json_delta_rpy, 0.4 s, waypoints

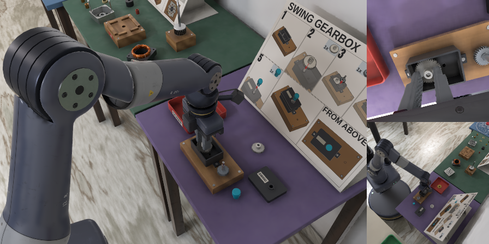R 466 245 879, 0 0 -100, 20 -98 0, 20. Camera 296 -266 1564, 15 65 -75, 95 -30 -7

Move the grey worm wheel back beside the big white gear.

{"arm": {"position": {"x": 0.2, "y": -1.2, "z": 31.3}}}
